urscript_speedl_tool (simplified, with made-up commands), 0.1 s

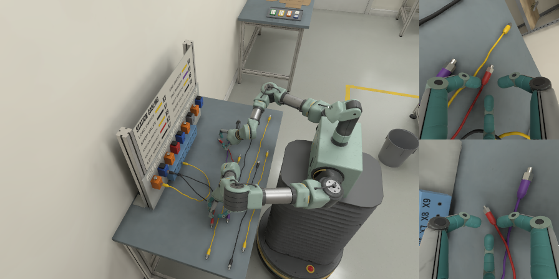R 39 1266 1119, -55 73 41, 59 68 -43, 32, tips 0 -24 132, 21 12 132, -21 12 133. L -25 1265 636, -35 73 -58, -37 -68 -63, 33, tips 0 25 132, 21 -12 132, -21 -12 133. Base. Camera 1299, -3 75 67, 100 3 0

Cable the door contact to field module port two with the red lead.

right: speedl(in_tool([0.000, 0.000, 0.000, 0.00, 0.00, 0.00]), a=5)
right: rq_move(198)
right: set_thumb([0.000, 0.000, 0.000])
right: set_index([0.000, 0.000, 0.000])
right: set_middle([0.000, 0.000, 0.000])
left: speedl(in_tool([0.000, 0.000, 0.000, 0.00, 0.00, 0.00]), a=5)
left: rq_move(196)
left: set_thumb([0.000, 0.000, 0.000])
left: set_index([0.000, 0.000, 0.000])
left: set_middle([0.000, 0.000, 0.000])
set_base([0.000, 0.000, 0.00])
